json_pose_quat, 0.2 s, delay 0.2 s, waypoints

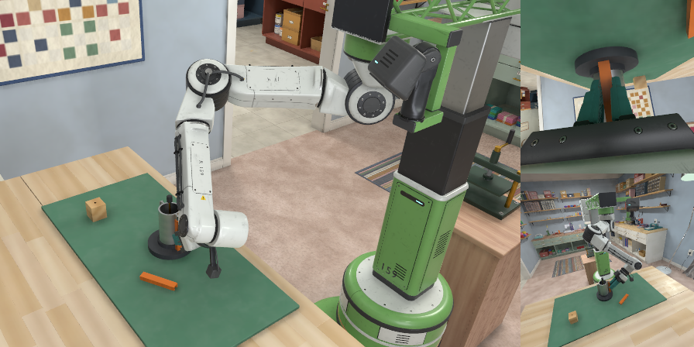R 744 -159 69, 0 -79 -61, 100 1 0, 16. Base. Camera 1248 676 840, -57 -64 -51, -77 63 7
{"arm": {"position": [0.744, -0.159, 0.069], "rotation": [0.313, 0.633, 0.636, -0.311], "gripper": 0.016}, "base": [0.000, 0.000, 0.000]}

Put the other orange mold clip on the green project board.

{"arm": {"position": [0.744, -0.159, 0.089], "rotation": [0.310, 0.634, 0.638, -0.307], "gripper": 0.000}, "base": [0.000, 0.001, 0.000]}
